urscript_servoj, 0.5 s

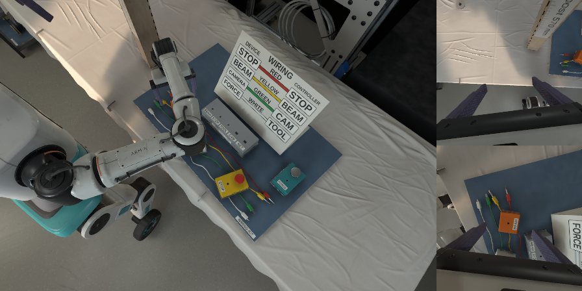R joints 86 36 -89 90 -93 89 1, 501 -172 136, 0 0 -100, 81 -59 0, 128. L joints 115 72 -79 116 -79 105 -134, 408 336 364, 29 0 -96, 0 -100 0, 128. Torso joints 315. Base. Camera 153 -604 976, 30 20 -93, 56 -83 0
servoj([1.5096, 0.6204, -1.5597, 1.5779, -1.6187, 1.5499, 0.0140]) # right
rq_move(0) # right
servoj([2.0066, 1.2576, -1.3835, 2.0327, -1.3847, 1.8380, -2.3374]) # left
rq_move(0) # left
set_torso([0.315])
set_base([0.000, 0.000, 0.0000])

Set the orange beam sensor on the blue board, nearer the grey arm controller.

servoj([1.4352, 0.6173, -1.5899, 1.5739, -1.6840, 1.4689, 0.0108]) # right
rq_move(72) # right
